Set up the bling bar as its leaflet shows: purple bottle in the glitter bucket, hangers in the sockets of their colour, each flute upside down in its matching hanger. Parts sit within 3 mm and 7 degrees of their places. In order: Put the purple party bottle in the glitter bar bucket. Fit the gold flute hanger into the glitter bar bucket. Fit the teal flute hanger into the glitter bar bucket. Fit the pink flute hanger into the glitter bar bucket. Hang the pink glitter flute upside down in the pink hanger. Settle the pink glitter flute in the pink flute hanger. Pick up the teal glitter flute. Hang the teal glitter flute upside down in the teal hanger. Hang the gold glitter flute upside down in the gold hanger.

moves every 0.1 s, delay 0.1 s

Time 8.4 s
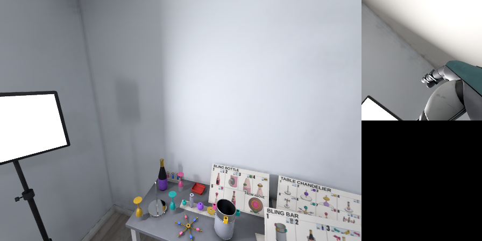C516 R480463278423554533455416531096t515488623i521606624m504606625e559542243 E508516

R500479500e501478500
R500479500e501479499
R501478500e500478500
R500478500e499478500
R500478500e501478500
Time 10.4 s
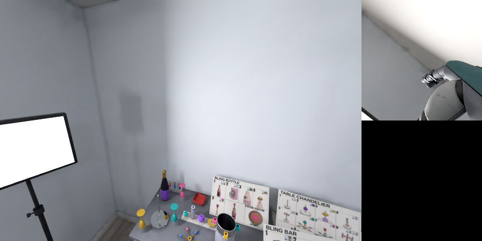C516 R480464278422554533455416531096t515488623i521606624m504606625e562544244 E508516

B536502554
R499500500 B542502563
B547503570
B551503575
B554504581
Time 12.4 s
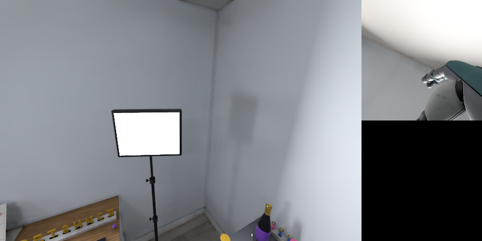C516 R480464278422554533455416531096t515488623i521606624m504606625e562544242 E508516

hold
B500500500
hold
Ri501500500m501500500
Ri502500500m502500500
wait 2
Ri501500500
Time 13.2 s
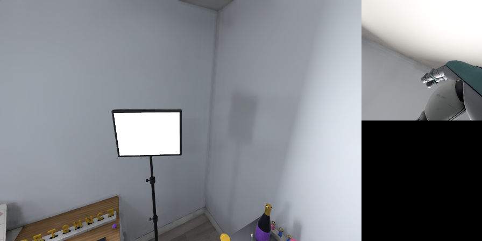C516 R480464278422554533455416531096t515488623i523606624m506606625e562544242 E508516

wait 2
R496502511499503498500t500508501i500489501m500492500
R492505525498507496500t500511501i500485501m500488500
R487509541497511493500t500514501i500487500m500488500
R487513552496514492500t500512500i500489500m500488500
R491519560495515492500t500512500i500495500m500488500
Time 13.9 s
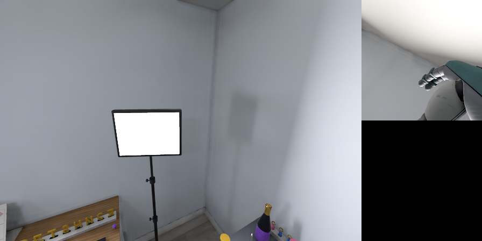C516 R477467289430560539453421539076t515501624i524590625m506594625e551543246 E508516

R497525563495516492500t500505500i500495500m500495500
R504531562495516492500t500505500i500497500m500495500
R508536559495515493500t500506500i500496500
R510542555495513494500t500502500i500498500
R513547552496512495500t500508500i500495500m500496500
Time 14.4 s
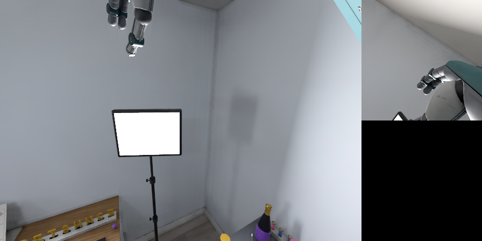C516 R477482319450572548456431558057t515512624i524583625m506584625e548542248 E508516

R516551547496511495500t500499500i500501500m500499500
R518553543496511495500t500498500i500501500
R520553541495510496500
R521553540495510496500
R523553540495510496500
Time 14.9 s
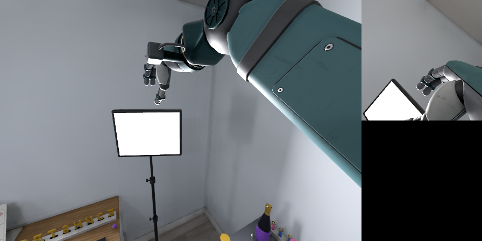C516 R484509342465580549463440571056t515511624i524582625m506582625e552543240 E508516

R525553540496510496500
R527553540495510496500
R528552539495510497500
R530551538495510497500
R531550537495509497500
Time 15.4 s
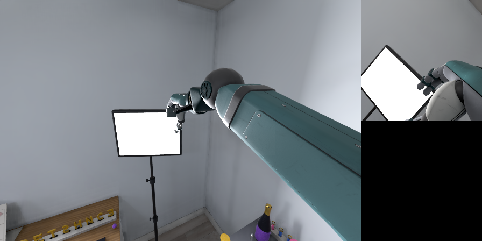C516 R497535361477585547472448581057t515511624i524583625m506582625e550543241 E508516

R533550535495509497500
R536551534495509498500
R538551533495510498500
R539551531495509498500
R541550530495509498500
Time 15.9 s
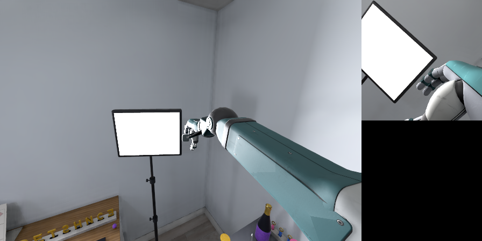C516 R513561378488590542484457589057t515511624i524583625m506582625e547542248 E508516

R543550529495509498500
R544549528495509498500
R544548526495509499500
R546547525495509499500
R547547524495509499500
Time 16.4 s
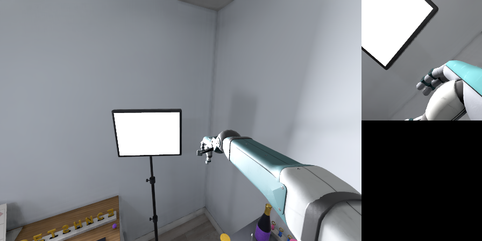C516 R534586392496594534498466594057t515511624i524583625m506582625e546543261 E508516

R548547522495509499500
R549547521495509499500
R551546519495509499500
R552545518495509500500
R552546515495509500500
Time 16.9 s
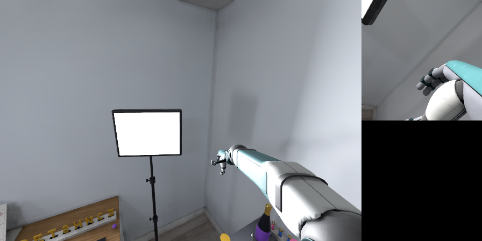C516 R558610403501597525512475596057t515511624i524583625m506582625e550547277 E508516

R552547513495508500500
R552546511495508500500
R552545510495508500500
R554543509496508500500
R555544507496508500500
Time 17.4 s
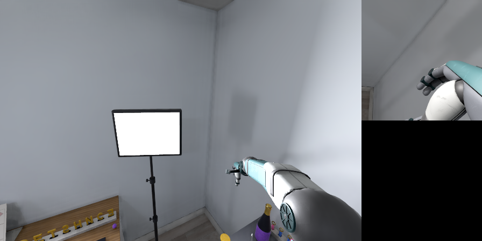C516 R583634409503599515526485595057t515511624i524583625m506582625e559556294 E508516

R556544504496508501500
R556544503495508501500
R555544501496508501500
R552544500496508501500
R549541498496507501500
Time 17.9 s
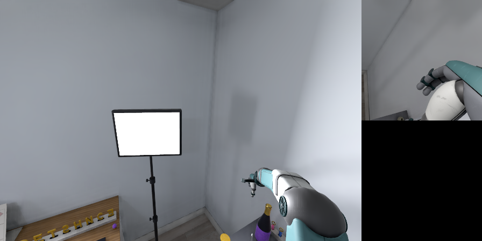C516 R610656410502600507540493592057t515511624i524583625m506582625e571570307 E508516

R545537497497506501500
R540531496498505501500
R535526495498505501500
R529521495498504501500
R522517496499503500500
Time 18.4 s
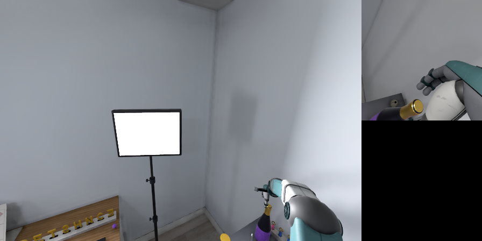C516 R630673409500600501549499587057t515511624i524583625m506582625e582582312 E508516

R513509498
R505503499
R501500499500500500500
hold
hold
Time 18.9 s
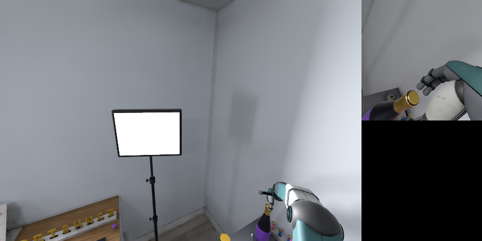C516 R635677408500600500551500586057t515511624i524583625m506582625e584585313 E508516

E498501
R500499500 E483509
E456524
E421543
E388561
E364574
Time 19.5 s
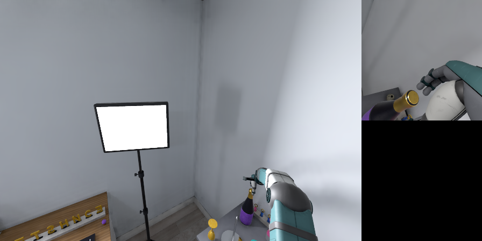C522 R598674431500600500533500594057t515511624i524583625m506582625e566582328 E497522

E354580
E358578
E376568
E407551
E444531
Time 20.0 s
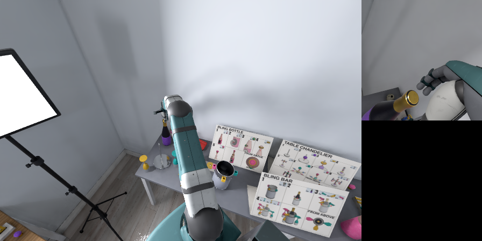C544 R442665449500600500464500593057t515511624i524583625m506582625e484573350 E456544

hold
hold
hold
hold
hold
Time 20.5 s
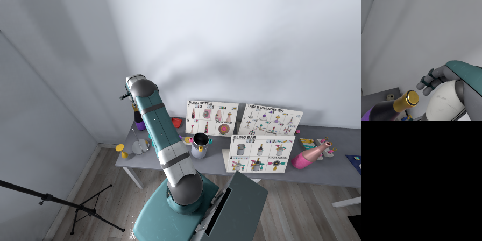C549 R412664440500600500452500588057t515511624i524583625m506582625e467572347 E448549

hold
R496503508
R492506515
R491513515
R493517511
R496518505
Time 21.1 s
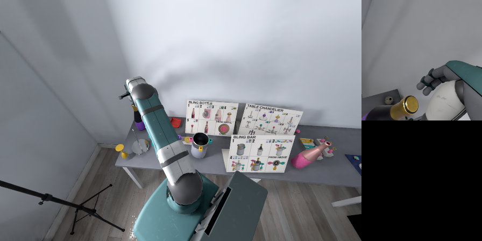C549 R409668445500600500452501587057t515511624i524583625m506582625e465580351 E448549

R499517502
R500515500
R500511500
R500506500
hold
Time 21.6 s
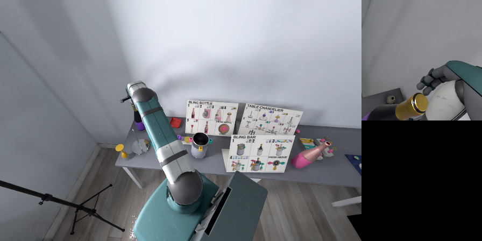C549 R408675446500600500452500587057t515511624i524583625m506582625e464584353 E448549

R500500500
hold
Rt500506500i500494500m501494500
R500500500t500512500i500488500m501488500
R500501500t500512500i500488500m500488500
R500502500t500511500i500488500m500488500
Rt500510500i500488500m500488500
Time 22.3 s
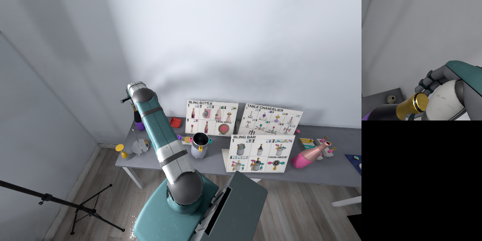C549 R408675446500600500452500587032t515523625i524570626m506569626e464585353 E448549

R500501500t500510500i500489500m500492500
R500501500t500500499i500499500m500498500
Rt501511497i499496498m499494497
Rt502523492i498490496m499489494
Rt503531488i498485494m499484492
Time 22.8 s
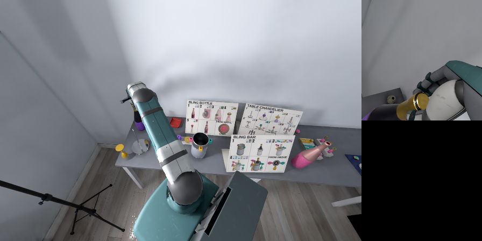C549 R408676446500600500452500587023t515526624i524564625m506565626e464585353 E448549

Ri498486495
Rt503530489i498485495
R500498500m499484493
R500497500
R500493500
R500489500
R501483500
R502477499
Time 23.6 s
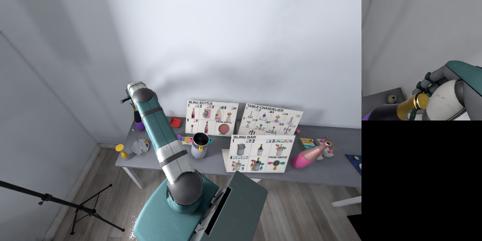C549 R408675445500600499452501587022t515527624i525563625m505565625e465584352 E448549

R503473498
R504468497
R507466496500501500500
R510466493
R513470490500501500500
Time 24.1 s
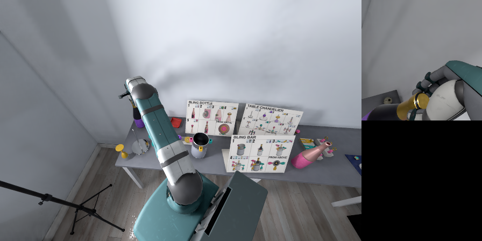C549 R410663444500600500452500588021t515528624i525563625m505565625e467574348 E448549

R516470488500501500500
R521471485500502500500
R526470481500502500500
R530470477499502500500
R532469475499503499500
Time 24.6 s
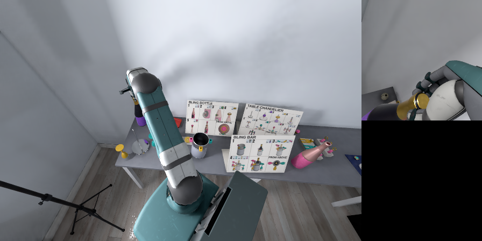C549 R420650437500600500455499589021t515528624i525563625m505565625e474558340 E448549

R534468473499503500500
R535466472500503500500
R536465470500503500500
R536465469499503499500
R536465469499504499500
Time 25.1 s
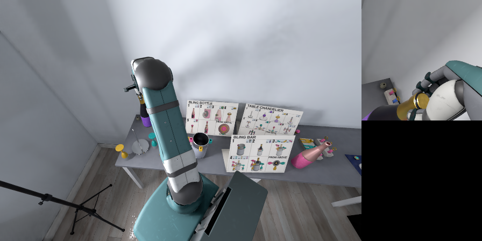C549 R437635423499600501460499592021t515528624i525563625m505565625e486542323 E448549

R536465469499504499500i496485495
R536467468499504500500
R535468468499504500500
R534471470499504499500
R533472472500504499500
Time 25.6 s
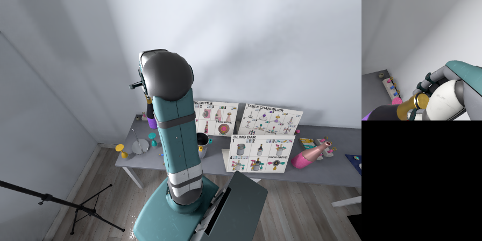C549 R454621407499600500467500594022t515528624i524563626m505565625e496532302 E448549

R534475475500505499500
R534477477499506500500
R535481481499507500500
R535485485499507499500
R537489489500507499500
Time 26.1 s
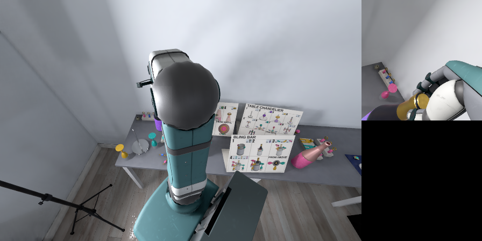C549 R471611395499600500476500597022t515528624i524563626m505565626e502530286 E448549

R539492492500508499500
R542494493500510500500
R544497494499511500500
R547501495500512500500
R549504495500512499500
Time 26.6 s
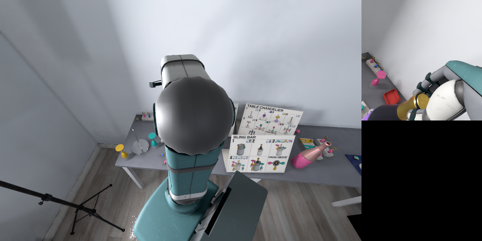C549 R490610391499600500492500600022t515528624i524563626m505565626e503530278 E448549

R552505493500513499500
R554506492500514499500
R554506490500514499500
R552505490500513499500
R547505488499512499500
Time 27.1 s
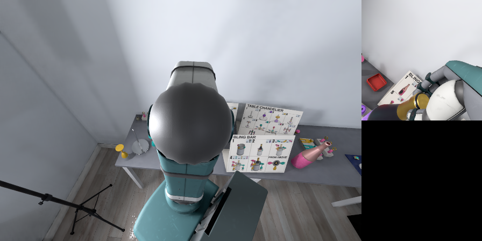C549 R514615387499600500515500599022t515528624i524563626m505565626e502530276 E448549

R542504487499511499500
R536503489500509499500
R530502491500508499500
R522500493500506499500
R516499495500504499500
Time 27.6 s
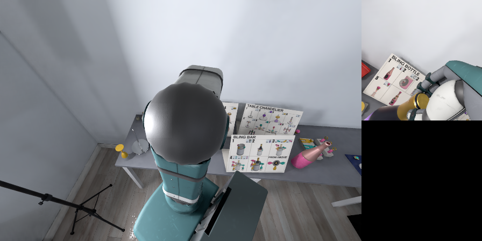C549 R531619382499600500532500595022t515528624i524563626m505565626e501530277 E448549

R511497496
R506497497500502500500
R503496498500501500500
Rt502529489i497484494m501483493
hold
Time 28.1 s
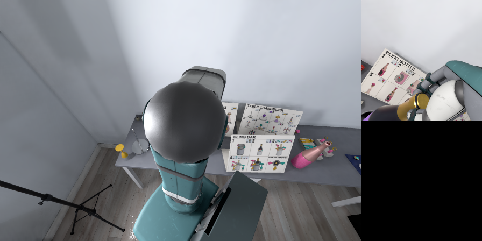C549 R535620381500600500535500594022t515528624i524563626m505565626e501530277 E448549

hold
hold
hold
hold
R500495498
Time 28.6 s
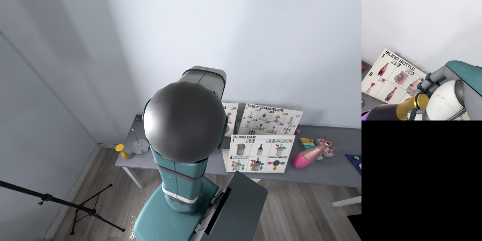C549 R535620381500600500535500594022t515527624i523563626m506565626e501530277 E448549

hold
hold
hold
R500496500
hold
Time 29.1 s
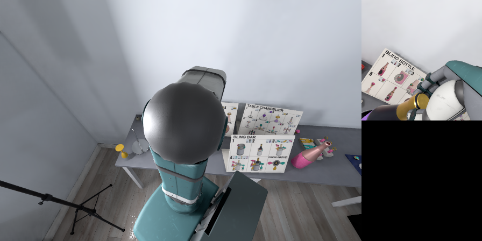C549 R535620380500600500535500594022t515527624i523563626m506565626e501530277 E448549

hold
hold
hold
hold
hold
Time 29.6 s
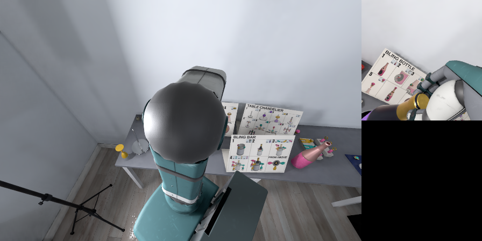C549 R535620381500600500535500594022t515527624i523563626m506565626e501530277 E448549

hold
hold
hold
hold
hold
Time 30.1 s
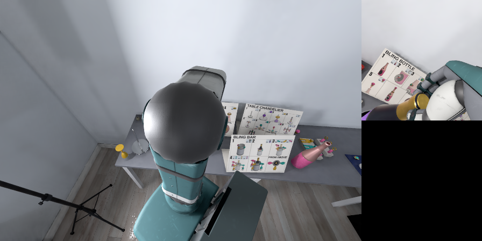C549 R535620381500600500535500594022t515527624i523563626m506565626e501530277 E448549

hold
hold
hold
hold
hold
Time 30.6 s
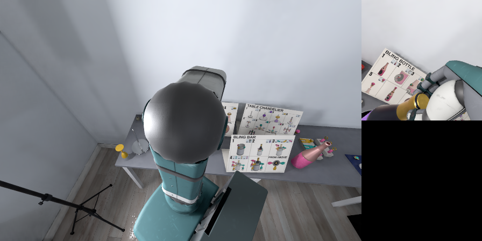C549 R535620381500600500535500594022t515527624i523563626m506565626e501530277 E448549

hold
hold
hold
hold
hold
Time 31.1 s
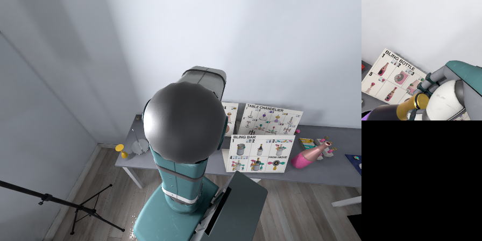C549 R535620381500600500535500594022t515527624i523563626m506565626e501530277 E448549

hold
hold
hold
hold
hold
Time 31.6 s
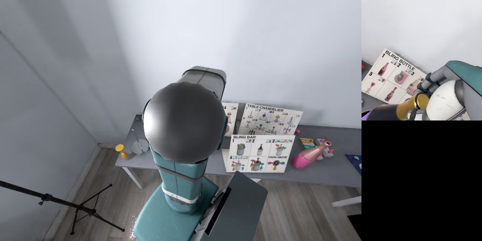C549 R535620381500600500535500594022t515527624i523563626m506565626e501530277 E448549

hold
hold
hold
hold
hold
